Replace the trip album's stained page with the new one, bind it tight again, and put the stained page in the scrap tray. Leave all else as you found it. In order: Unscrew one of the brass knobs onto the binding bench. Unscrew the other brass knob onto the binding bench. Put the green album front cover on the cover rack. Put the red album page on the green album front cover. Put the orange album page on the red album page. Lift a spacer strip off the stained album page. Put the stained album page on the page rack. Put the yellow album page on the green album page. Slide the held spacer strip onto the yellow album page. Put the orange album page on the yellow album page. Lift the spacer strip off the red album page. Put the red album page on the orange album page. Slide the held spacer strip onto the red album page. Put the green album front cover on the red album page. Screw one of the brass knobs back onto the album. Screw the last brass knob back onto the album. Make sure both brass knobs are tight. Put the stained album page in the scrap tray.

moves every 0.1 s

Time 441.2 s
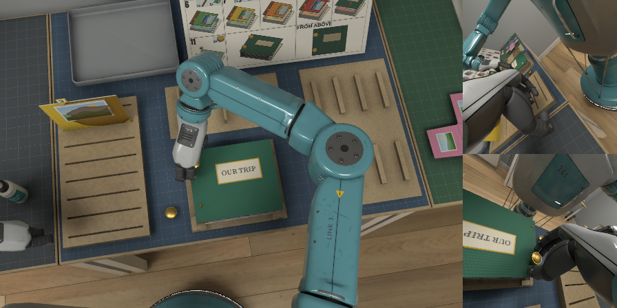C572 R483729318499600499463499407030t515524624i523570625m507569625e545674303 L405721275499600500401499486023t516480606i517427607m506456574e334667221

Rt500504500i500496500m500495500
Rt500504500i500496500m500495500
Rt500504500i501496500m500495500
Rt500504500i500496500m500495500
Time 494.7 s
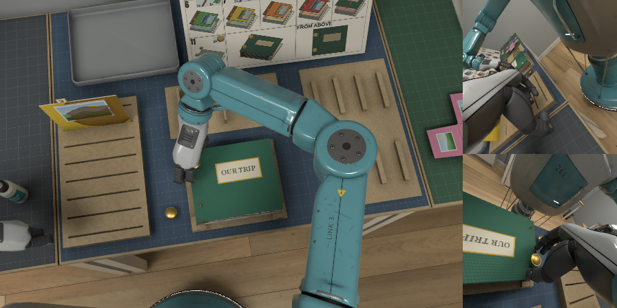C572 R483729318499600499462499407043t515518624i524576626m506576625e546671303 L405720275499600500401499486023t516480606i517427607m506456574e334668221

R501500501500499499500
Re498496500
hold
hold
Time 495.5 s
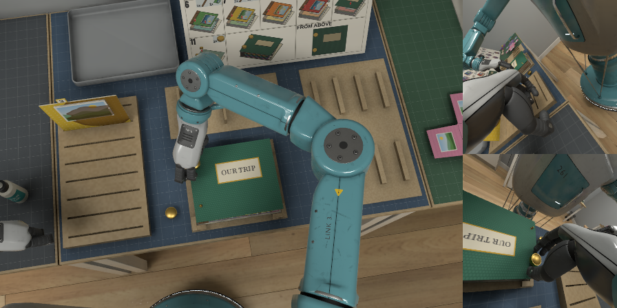C572 R483729318499600499463499407034t515522624i524570626m506572625e545670303 L405721275499600500401499486023t516480606i517427607m506456574e334667221

Rt500504500i500494500m500496500
Rt500504500i500494500m500496500
Rt500504500i500494499m500496500
Rt500504500i500494499m500496500
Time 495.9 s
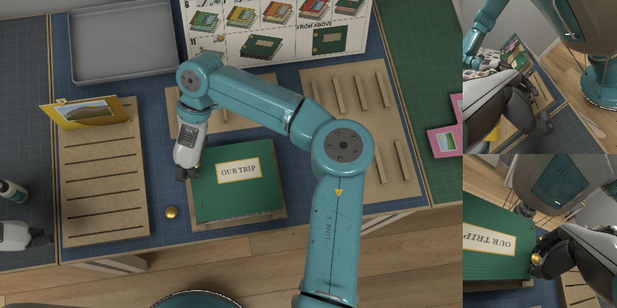C572 R483729318499600499463499407024t515526624i524563626m506567625e545670303 L405721275499600500401499486023t516480606i517427607m506456574e334667221

Rt500505500i500499500m500496500
Rt500505500m500496500
Rt500499500m500496500
Rt500501499i499498499m501500500
Rt501510497i499494498m500497498
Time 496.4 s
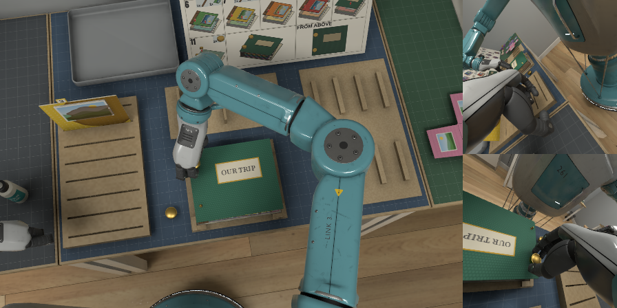C572 R483729318499600499463499407020t515528624i524563625m506563625e545670303 L405721275499600500401499486023t516480606i517427607m506456574e334667221

R500501500t502520494i498490497m500493497
Rt503527491i498486496m499488495
Rt503526491
R500500500500508500500
R500500500500518500500i497487495
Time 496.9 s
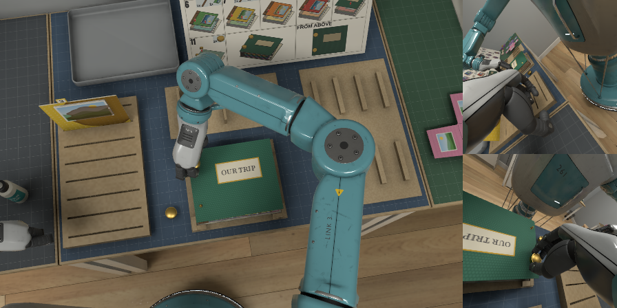C572 R483729318500600499459499409015t514531624i525561626m506562625e546670303 L405721275499600500401499486023t516480606i517427607m506456574e334667221

R501500500500530500500
R501500500500540500500e537495488
R501500500500546500500
R501501500500548500500e538488483
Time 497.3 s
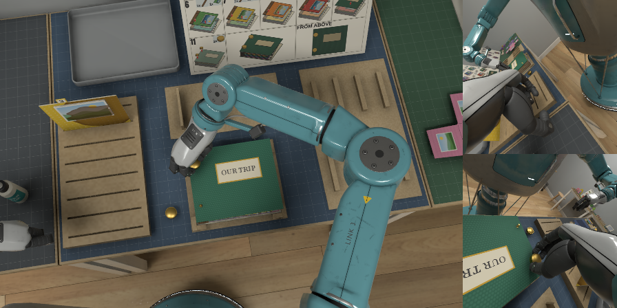C572 R483729318500600500418500443016t514531624i524562625m506562625e560669298 L405721275499600500401499486023t516480606i517427607m506456574e334667221

R501501501500547500500
R501501501501546500500
R501501501501542500500e514472488
R500500500500536501500t507525490
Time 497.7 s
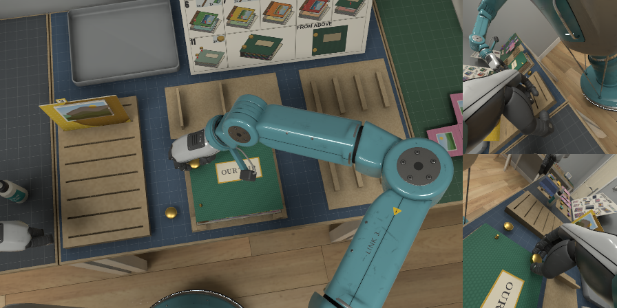C572 R483729317500600500400500505015t511531624i524561625m506563625e570660292 L405720275499600500401499486023t516480606i517427607m506456574e334667221

R500500500500532500500
R501501501500531500500t507524491i498490496m500486494e502494498
R501501501500532500500e506514499 Le500502500
R501500502500535500500e504523501
